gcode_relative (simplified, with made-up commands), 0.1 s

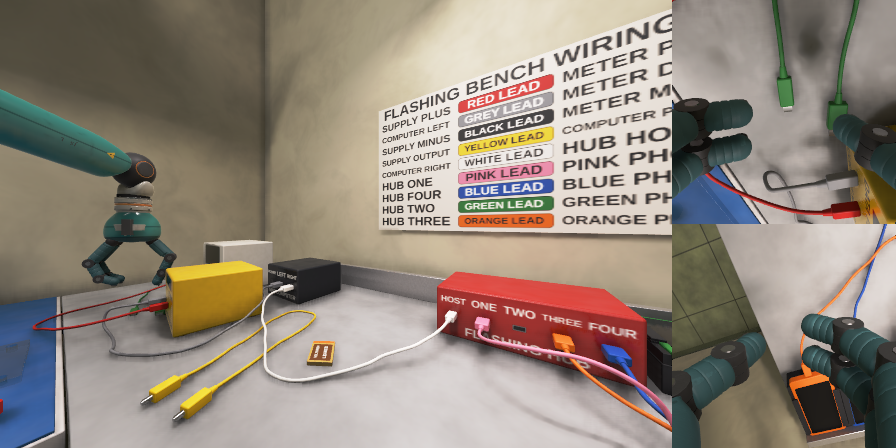R 393 -389 217, -1 0 -100, 32 95 0, 23, tips 0 -20 146, 12 19 147, -12 19 147. L 301 669 64, 0 0 -100, 88 -47 0, 48, tips 0 39 140, 12 -26 131, -12 -27 131. Base. Head 36 0. Camera 172 53 187, 81 59 0, 59 -81 0

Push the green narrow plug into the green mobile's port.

T1 G91 G1 X0.0 Y0.0 Z0.0 A0.0 B0.0 C0.0 S22.7
T2 G91 G1 X0.1 Y-0.4 Z-6.6 A0.0 B0.0 C0.0 S34.0
T2 M100 (thumb) 0.0 -3.6 -1.0
